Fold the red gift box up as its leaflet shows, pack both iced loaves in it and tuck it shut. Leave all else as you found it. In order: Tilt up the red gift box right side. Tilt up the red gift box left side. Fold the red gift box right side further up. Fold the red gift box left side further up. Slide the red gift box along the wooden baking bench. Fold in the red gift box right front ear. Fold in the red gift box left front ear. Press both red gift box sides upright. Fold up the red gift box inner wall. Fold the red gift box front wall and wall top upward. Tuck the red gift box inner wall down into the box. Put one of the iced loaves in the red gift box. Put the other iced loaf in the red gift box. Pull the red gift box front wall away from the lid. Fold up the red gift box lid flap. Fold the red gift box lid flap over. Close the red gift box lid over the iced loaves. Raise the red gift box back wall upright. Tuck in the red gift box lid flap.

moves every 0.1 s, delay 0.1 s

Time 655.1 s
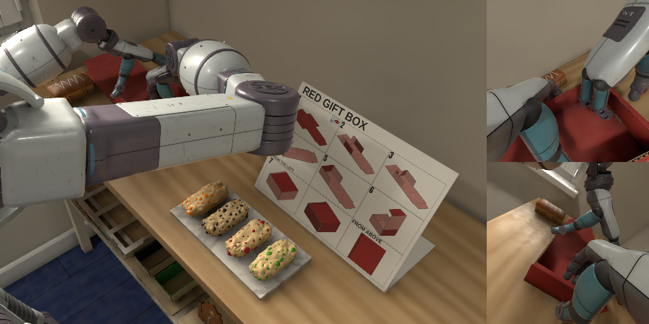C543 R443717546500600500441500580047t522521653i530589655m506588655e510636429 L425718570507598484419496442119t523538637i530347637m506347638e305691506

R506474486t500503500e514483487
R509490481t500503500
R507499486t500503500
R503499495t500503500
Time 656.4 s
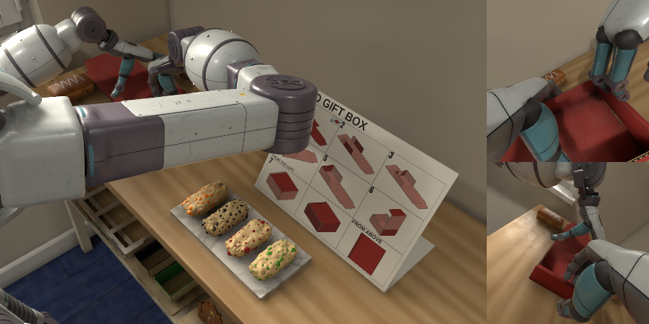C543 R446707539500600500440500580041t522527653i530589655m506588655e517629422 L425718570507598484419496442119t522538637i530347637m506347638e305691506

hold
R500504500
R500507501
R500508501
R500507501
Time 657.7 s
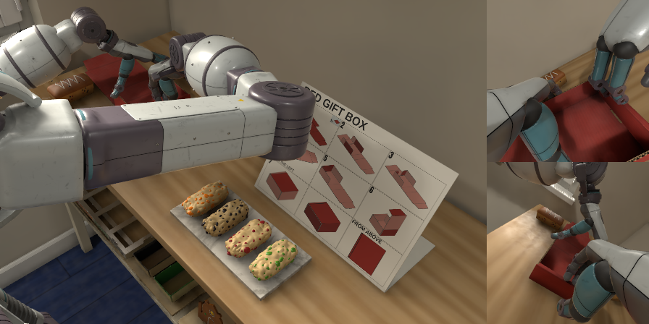C543 R446710539498600502441498580040t522527653i530587654m506588654e516632422 L425718569507598484419496442119t522538637i530347637m506347638e305691506

Rm500502501
R502508499t500498500i500506501m500504501 L501497501
R503496497499500498500t500496500i500509501m500507501 L501479501
R506482492500500499500t500496500i500510501m500508501e508486492 L502460502500501499500
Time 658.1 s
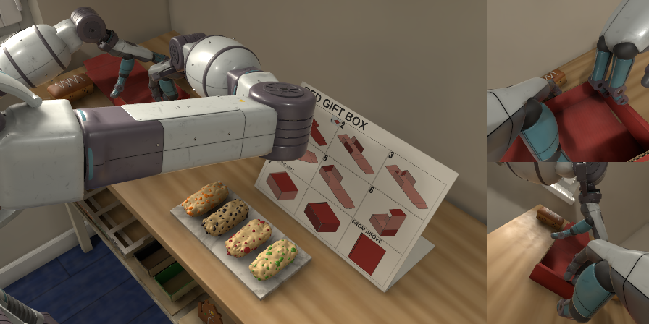C543 R446710539498600501441498580042t521526653i530588654m506589654e516632422 L425718569507598484419496442119t522537637i529347637m506347638e305691506

R515475477503501502500e518485469 L506450506501505499500t500495503i500503501
R523477459507502505500i500499500m500500499e526492445 L511458509502510500500t500495503i500503501
R528488447508502506500e527502430 L517477512502515500500t500502500i500500501m500500501
R528490450508502506500i500496499m500498500e522503431 L521491515502518500500t500500501i500499500m500499500
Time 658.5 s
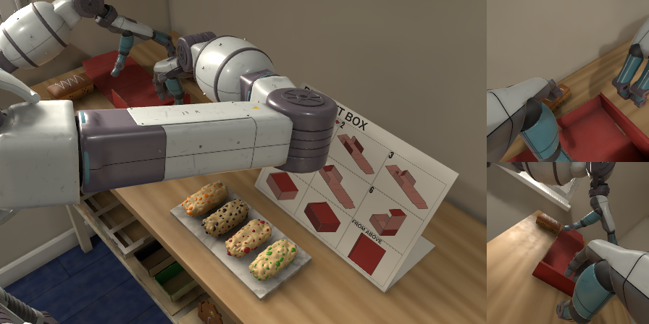C543 R452701528495600508442490581052t521523653i530596655m506595654e523628409 L428700573506599485414498450119t521532640i530351639m506348639e308685514

R518493470505501505500 L523496519503519499500t500492504i500505502m500503501
R506499490 L521500521503519499500t500501499i500501501m500501501
Rm500499500 L520502521502519499500t500500501i500501501
L521500520503519499500t500494503i500504502m500502501
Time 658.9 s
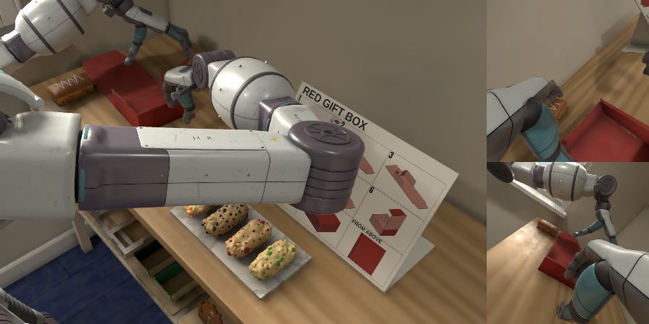C543 R459699517490598515444482581050t521523653i530592654m506594655e529629390 L437698580503599488403500476119t521531641i529352640m506350640e319679521

L522499518503520500500t500483508i500511505m500506502
L522499517503519500500t500505497i500498500m500500501
L523499517503519499500t500510495
L522501518504519499500
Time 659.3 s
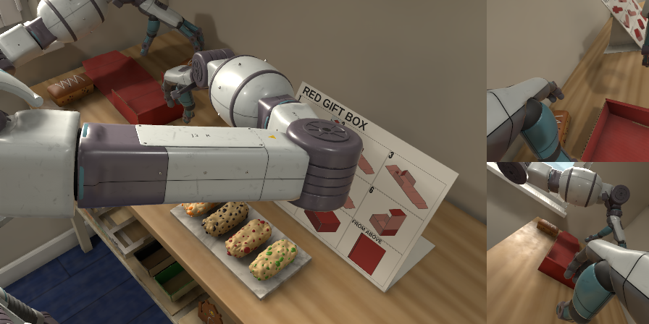C543 R459699518490598514444482581049t521523653i530593654m506593655e529629390 L446697588501600491400501504119t521526644i529355642m506352641e334672528

L521501519504519500500
L521500519503519500500
L522500519503519500500
L522502518504519500500
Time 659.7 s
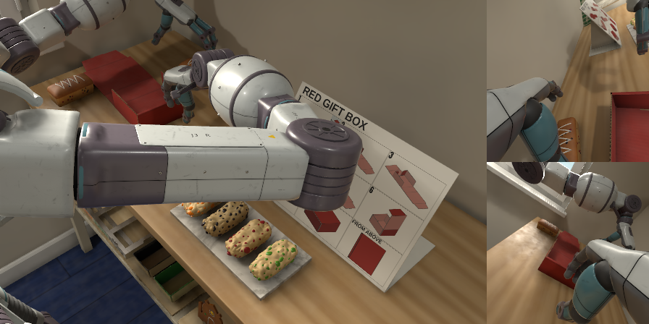C543 R458699518490598514444482581049t521523653i530593654m506593655e529629390 L455698596500600495405502532119t521534640i530351641m506350641e351662533

L521507518504518500500
L518512516503516500500
L510509509502510500500
L503504503
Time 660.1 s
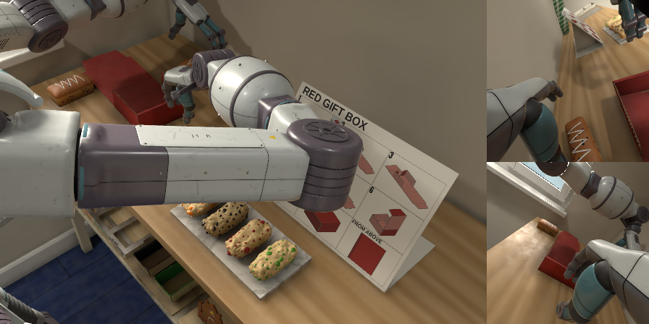C543 R458699518490598514444482581049t521523653i530593654m506593655e529629390 L463701603500600498416501555119t521534640i530351641m506350641e373645535

hold
hold
hold
L501501500
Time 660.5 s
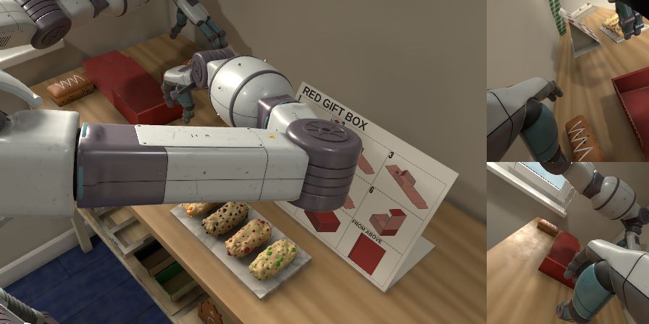C543 R458699518490598514444482581049t521523653i530593654m506593655e529629390 L463701603500600500417500555119t521534640i530351641m506350641e376643535

L501509502
L500522505501501500500
L498531506
L499531506e526482496
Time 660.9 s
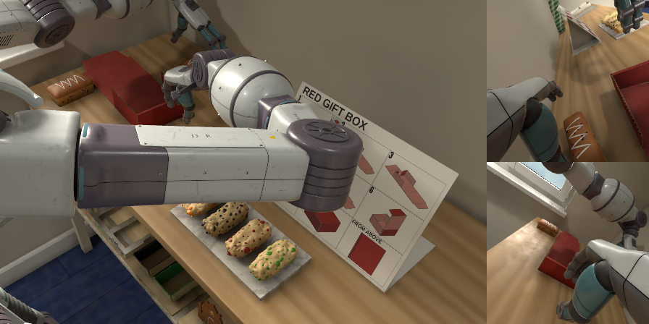C543 R458699518490598514444482581049t521523653i530593654m506593655e529629390 L463707604500600500417500556119t521534640i530351641m506350641e378642535

L499527504e529476495
L500519500e522482495
L500509499501500501500
hold
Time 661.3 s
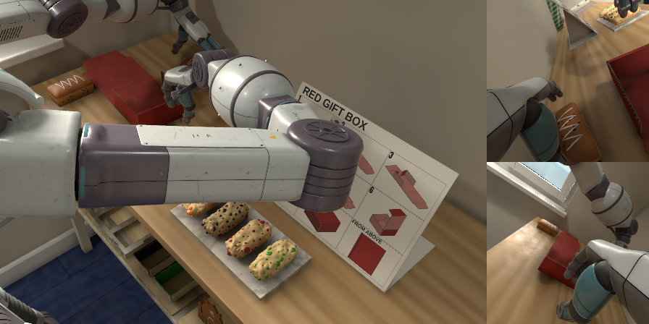C543 R459699518490598514444482581049t521523653i530593654m506593655e529629390 L462717605500600500417500556119t521534640i530351641m506350641e388634533

hold
hold
hold
hold
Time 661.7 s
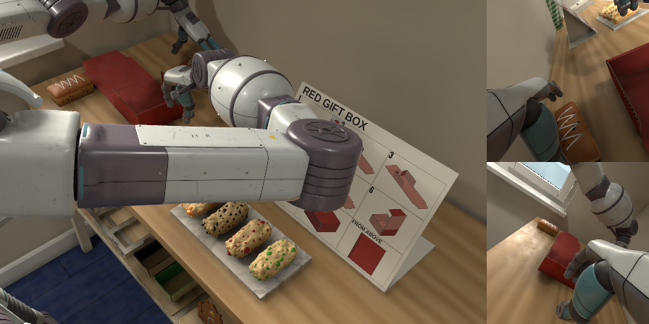C543 R458699518490598514444482581049t521523653i530593654m506593655e529629390 L462717606500600501417499556119t521534640i530351641m506350641e389634533

L500505501502500498500
L499509500504500497500
L497515499505499496500e461547500
L499513499506499495500
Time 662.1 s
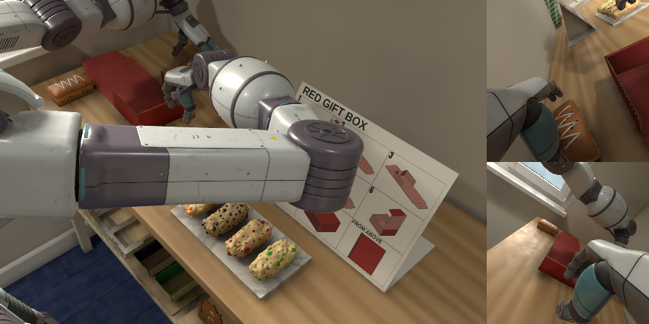C543 R458699518489598514444482581049t521523653i530593654m506593655e529629390 L462720606502600504417499556119t521534640i530351641m506350641e383643533

L498514498507500494500
L499511498
hold
hold
